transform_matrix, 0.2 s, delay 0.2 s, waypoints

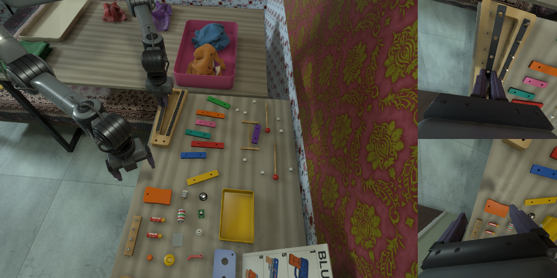R 533 32 945, 0 0 -100, 0 100 0, 94. L 244 207 882, 0 0 -100, 49 87 0, 12. Base. Camera 928 108 1618, -50 22 -84, 41 91 0
right matrix: -1.000 0.000 -0.001 0.533 0.000 1.000 0.000 0.032 0.001 0.000 -1.000 0.945; gripper: 0.094
left matrix: -0.873 0.487 -0.001 0.244 0.487 0.873 0.001 0.207 0.002 0.001 -1.000 0.882; gripper: 0.012
base: 0.000 0.000 0.000

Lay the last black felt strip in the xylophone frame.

right matrix: -1.000 0.000 0.000 0.533 0.000 1.000 0.000 0.031 0.000 0.000 -1.000 0.945
left matrix: -0.873 0.488 -0.001 0.234 0.488 0.873 -0.002 0.199 0.000 -0.003 -1.000 0.866; gripper: 0.000
base: 0.001 0.000 0.001
